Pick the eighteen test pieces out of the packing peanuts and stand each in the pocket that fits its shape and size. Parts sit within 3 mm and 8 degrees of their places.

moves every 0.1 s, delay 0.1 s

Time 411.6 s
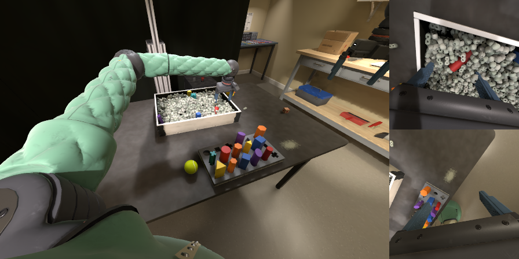C543 R646551374497600499593502463110e678549260 L546615444497599515403501477090e431542389 E524542

hold
hold
hold
hold
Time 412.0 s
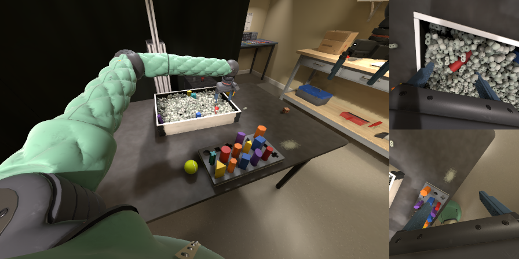C543 R646551374497600499593502463110e678549260 L546615444497599515403501477090e431542389 E524542

hold
hold
hold
hold
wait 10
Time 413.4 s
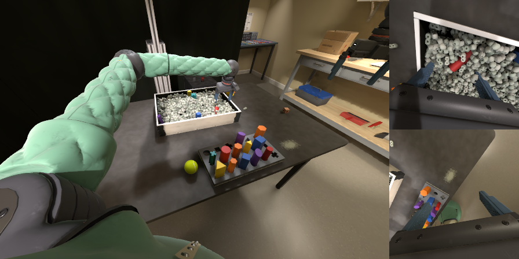C543 R646551374497600499593502463110e678549260 L546615444497599515403501477090e431542389 E524542

hold
hold
hold
hold
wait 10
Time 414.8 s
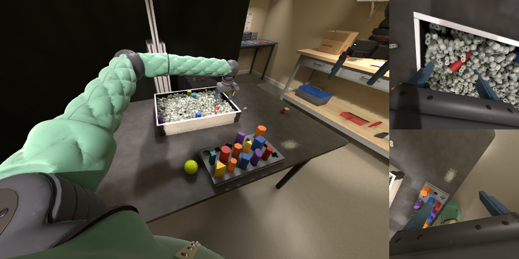C543 R646551374497600499593502463110e678549260 L546615444497599515403501477090e431542389 E524542

hold
hold
hold
hold
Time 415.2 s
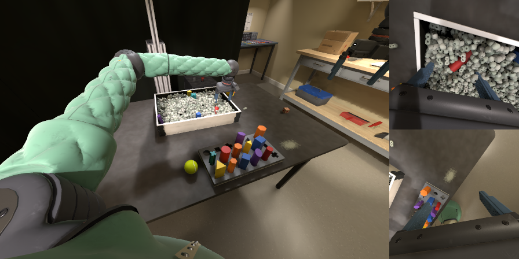C543 R646551374497600499593502463110e678549260 L546615444497599515403501477090e431542389 E524542

hold
hold
hold
hold
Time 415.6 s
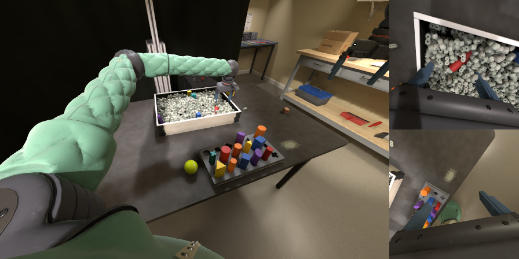C543 R646551374497600499593502463110e678549260 L546615444497599515403501477090e431542389 E524542

hold
hold
hold
hold
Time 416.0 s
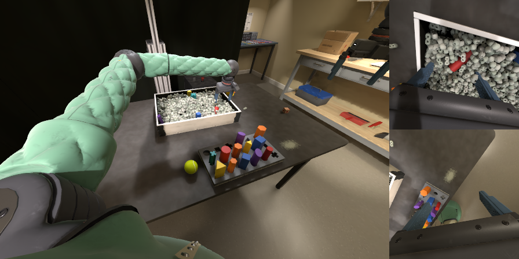C543 R646551374497600499593502463110e678549260 L546615444497599515403501477090e431542389 E524542

hold
hold
hold
hold
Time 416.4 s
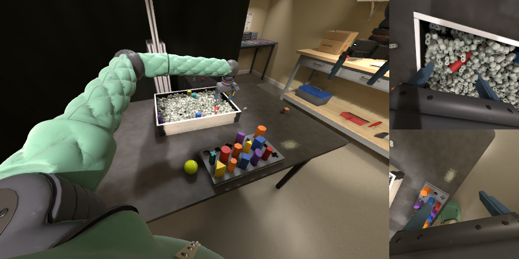C543 R646551374497600499593502463110e678549260 L546615444497599515403501477090e431542389 E524542

hold
hold
hold
hold
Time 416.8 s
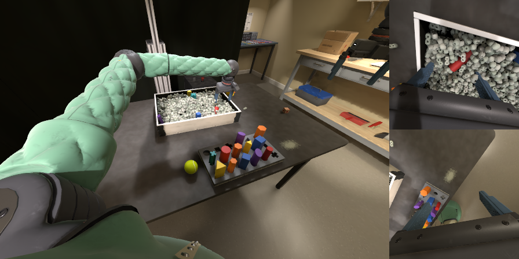C543 R646551374497600499593502463110e678549260 L546615444497599515403501477090e431542389 E524542

hold
hold
hold
hold
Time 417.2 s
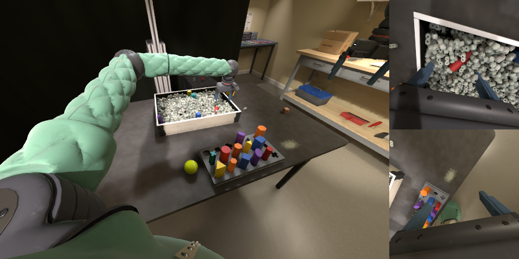C543 R646551374497600499593502463110e678549260 L546615444497599515403501477090e431542389 E524542

hold
hold
hold
hold
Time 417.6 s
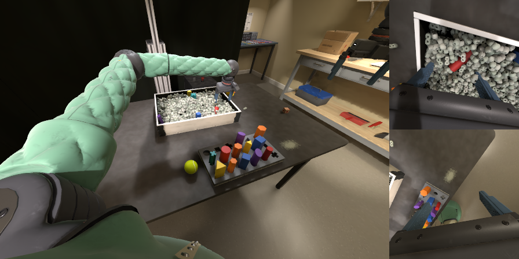C543 R646551374497600499593502463110e678549260 L546615444497599515403501477090e431542389 E524542

hold
hold
hold
hold
